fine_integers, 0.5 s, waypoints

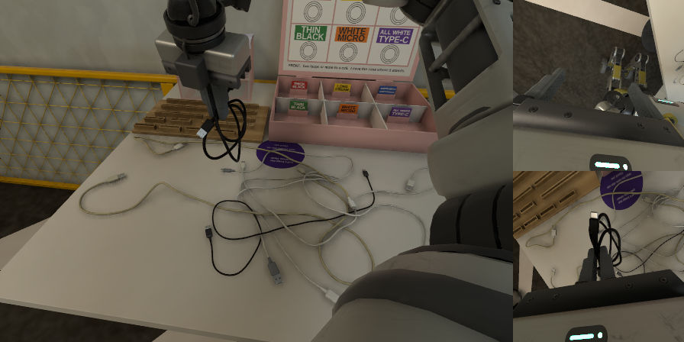R 427 -241 169, 18 -22 -96, -87 -48 -6, 8. L 234 330 412, 0 0 -100, 0 -100 0, 110. Base. Head -40 42. Camera 104 -54 364, 57 -48 -67, -64 -77 0
42743,-24110,16904,25951,-15444,4153,756,23360,32988,41201,31390,23,37,11000,0,0,0,-6957,7329

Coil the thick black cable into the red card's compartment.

50386,-43328,19222,25528,-11239,7957,6,23351,32979,41206,31393,17,33,11000,0,4,1,-6947,7324
